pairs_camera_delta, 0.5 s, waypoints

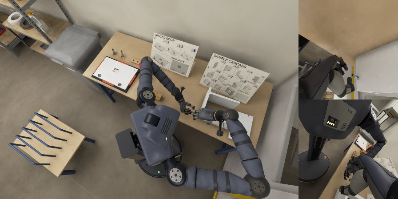R 335 136 971, 12 40 91, -90 -34 26, 68, tips 15 5 124, 21 88 125, 4 88 125, -13 88 122, -28 90 109. L 356 96 1212, 83 50 -26, 15 -65 -74, 12, tips 18 -28 107, 18 -66 108, 7 -44 74, -10 -40 66, -22 -39 60. Base. Camera 1282, -11 -40 -91

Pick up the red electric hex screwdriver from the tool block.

R: position x=+0 y=+0 z=+0 grip=+1 thumb thumb_x=+0 thumb_y=+0 thumb_z=+0 index index_x=+0 index_y=+1 index_z=+0 middle middle_x=+0 middle_y=+0 middle_z=+0 ring ring_x=+0 ring_y=+0 ring_z=+0 little little_x=+0 little_y=+0 little_z=+0 | L: position x=+0 y=+0 z=+0 grip=+57 thumb thumb_x=+0 thumb_y=+32 thumb_z=+18 index index_x=+1 index_y=-35 index_z=+17 middle middle_x=-2 middle_y=-38 middle_z=+47 ring ring_x=-2 ring_y=-25 ring_z=+49 little little_x=-1 little_y=-12 little_z=+36 | base forward=+0 left=+0 turn_left=+0.0
